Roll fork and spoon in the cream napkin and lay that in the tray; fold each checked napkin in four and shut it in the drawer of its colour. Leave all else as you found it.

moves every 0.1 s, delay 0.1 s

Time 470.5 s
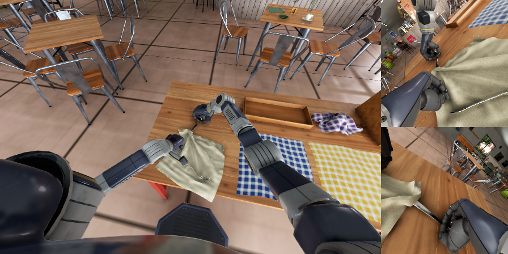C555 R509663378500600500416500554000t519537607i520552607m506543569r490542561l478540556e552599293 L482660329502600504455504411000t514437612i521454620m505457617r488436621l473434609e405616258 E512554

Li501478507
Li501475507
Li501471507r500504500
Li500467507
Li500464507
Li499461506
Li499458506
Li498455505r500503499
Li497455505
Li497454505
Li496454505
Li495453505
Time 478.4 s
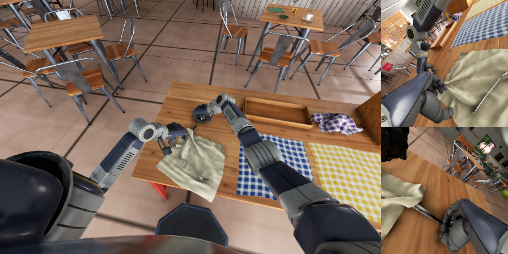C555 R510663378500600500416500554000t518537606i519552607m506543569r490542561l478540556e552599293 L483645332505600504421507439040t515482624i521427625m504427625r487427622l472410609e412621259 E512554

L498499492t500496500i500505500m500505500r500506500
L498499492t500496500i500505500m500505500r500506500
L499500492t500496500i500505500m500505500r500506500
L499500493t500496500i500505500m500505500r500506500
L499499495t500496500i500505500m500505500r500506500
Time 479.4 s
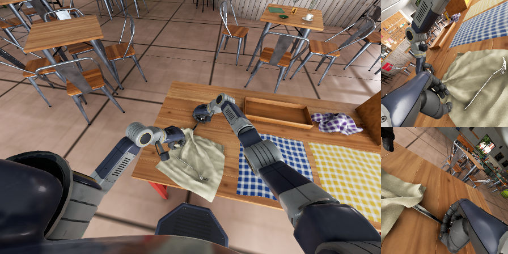C555 R510663378500600500416500554000t518537606i519552607m506543569r490542561l478540556e552599293 L482645328505600504421506439013t515470624i521443626m504443625r488445621l472410609e411620255 E512554

Lt500496500i500506500m500505500r500504500
Lt500496500i500506500m500505500
Lt500496500m500504500
L500497499t500503500i500491500m500490500r499486502l500520502
L500491498t500506500i500487500m500488500r499487501l501522501
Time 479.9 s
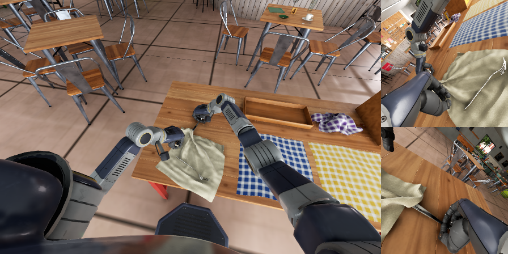C555 R510663378500600500416500554000t518537606i519552607m506543569r490542561l478540556e552599293 L482645328505600504421506439003t515466624i521448626m504447626r487447622l472414610e411620255 E512554

L499484498t500501500i500489501m500493500r500494500l502522500
L499479498t500507500i500489500m500491500r501492499l500501499
L499478498t500503500i500495499m500495500r501495499l500500499
L499481498t500512500i500489499m500487500r501491499l500492499
L500486499t500518500i500483500m500484500r500486500l500484499
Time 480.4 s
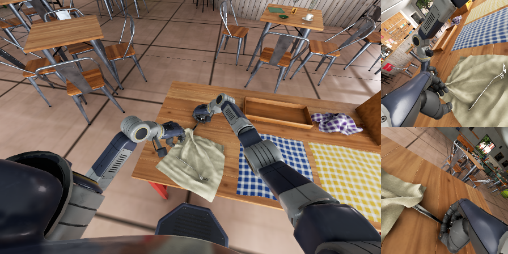C555 R510663378500600500416500554000t518537606i519552607m506543569r490542561l478540556e552599293 L481635328505600504421506439027t515474625i521432625m504432626r488432622l473430609e411619260 E512554

L500493499t500519500i500481500m500483500r500480500l500481500
Lm500487500r500486500
L501499499r500492500
Li500499500
hold
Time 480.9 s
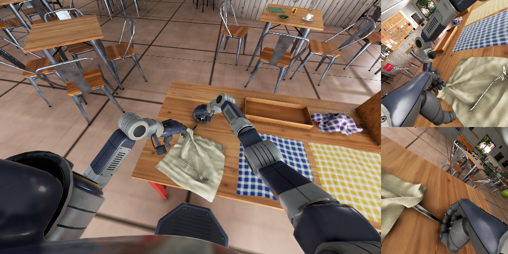C555 R510663378500600500416500554000t518537606i519552607m506543569r490542561l478540556e552599293 L481633328505600504421506439065t515493625i521413626m504413626r488413622l473412610e410619261 E512554

hold
L500501498499500500500
L499503497
L499505495498500500500
L499507493497499500500
L498510491497499500500e505504490
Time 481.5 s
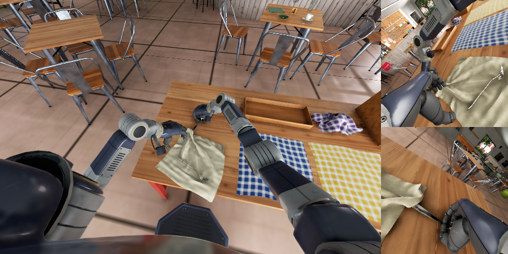C555 R510663378500600500416500554000t518537606i519552607m506543569r490542561l478540556e552599293 L481635326505600501421505439065t515493625i521413626m504413626r488413622l473412610e411619259 E512554

L498512490496499500500e507505488
L499513488495499500500e507505488
L500515486494499500500e508504486
L501516485494500499500e510505484
L503515484494500498500e511505484
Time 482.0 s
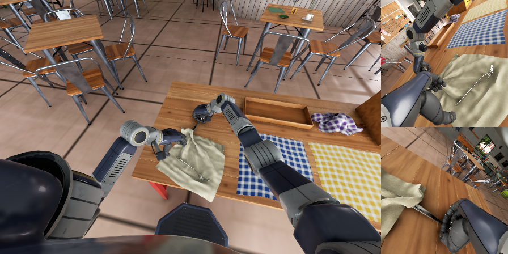C555 R510663378500600500416500554000t518537606i519552607m506543569r490542561l478540556e552599293 L480643320506599492422499437065t515493625i521413626m504413626r488413622l473412610e415622251 E512554

L505515483493500498500e514506484
L508514483493500498500e517506485
L511512484494500497500e519506486
L513509485494501496500e521507487
L515507487495501496500e524507489
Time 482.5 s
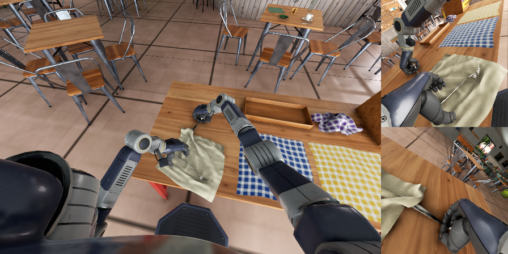C555 R510663378500600500416500554000t518537606i519552607m506543569r490542561l478540556e552599293 L485650311512597480422496438065t515493625i521413626m504413626r488413622l473412610e423625243 E512554

L517504490496501496500e525507491
L518501494497502495500e526506495
L519498497499502495500e526506498
L519496501500502495500e526506501
L518493505501502495500e525505505
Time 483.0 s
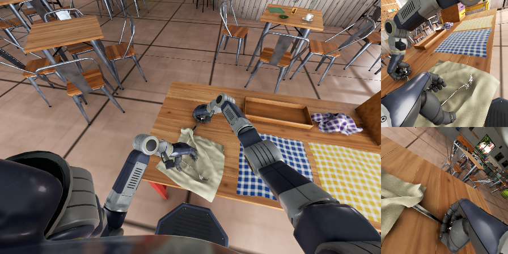C555 R509663378500600500416500554000t518537606i519552607m506543569r490542561l478540556e552599293 L495651309520595475420501441065t515493625i521413626m504413626r488413622l473412610e436628240 E512554

L516491509502503496500e523504509
L513490512504503497500e520503512
L511489515505503498500e517503514
L508489517505503498500
L504489518506503499500
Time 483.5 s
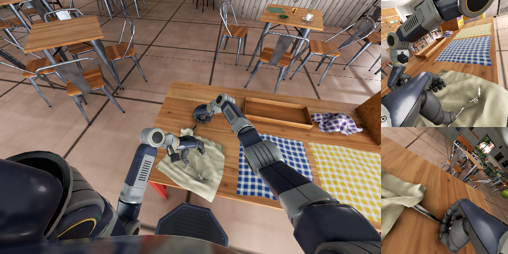C555 R509663378500600500416500554000t518537606i519552607m506543569r490542561l478540556e552599293 L502646317524595480417510446065t515493625i521413626m504413626r488413622l473412610e446630247 E512554

L500489519507502501500e509501518
L497490519507502502500e504501520
L494491521507502503500e502500521
L492492519506502504500e500499520
L490493517505502504500e498499518
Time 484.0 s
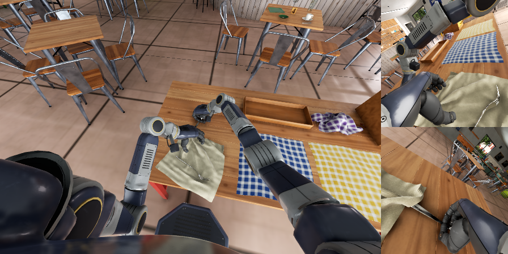C555 R509663378500600500416500554000t518537606i519552607m506543569r490542561l478540556e552599293 L500641328519598491414512451065t515493625i521413626m504413626r488413622l473412610e449630257 E512554

L488495516505502505500e495499517
L487496514505502505500e494498515
L487497513504501505500e494498513
L487498511503501505500e493498512
L488499508503501505500e493499510
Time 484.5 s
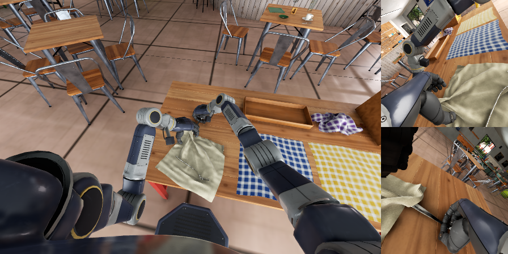C555 R509663378500600500416500554000t518537606i519552607m506543569r490542561l478540556e552599293 L493639336510600498411508454065t515493625i521413626m504413626r488413622l473412610e445629264 E512554

L489499507503500504500e494499508
L491499505502500504500e494499507
L493499504501501503500
L495499502
L497499500501500501500
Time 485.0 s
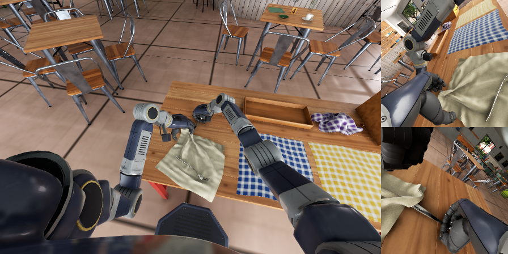C555 R509663378500600500416500554000t518537606i519552607m506543569r490542561l478540556e552599293 L488639339504600501411504455065t515493625i521413626m504413626r488413622l473412610e443628267 E512554

hold
L501500499
hold
hold
L503503500500502500500
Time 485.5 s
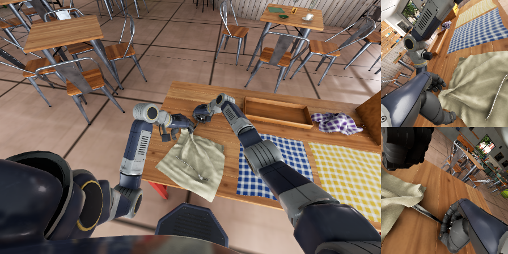C555 R509663378500600500416500554000t518537606i519552607m506543569r490542561l478540556e552599293 L487639339503600502411503455065t515493625i521413626m504413626r488413622l473412610e443628267 E512554

L506508502500503500500
L508511503500505500500
L509512504500506500500
L509513503500506500500
L508514502500505500500
